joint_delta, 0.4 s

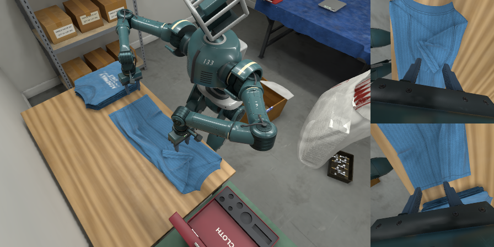R joints 106 64 -106 126 -86 84 -20, 363 -245 974, 1 0 -100, 99 -14 1, 51. L joints 105 51 -106 120 -84 82 -22, 387 193 972, 0 1 -100, 100 1 0, 50. Torso joints 397. Base. Camera 737 628 1871, -39 -46 -80, -76 65 0

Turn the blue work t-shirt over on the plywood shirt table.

R500502500501500500499500 L501499500501500500502500 B499499473
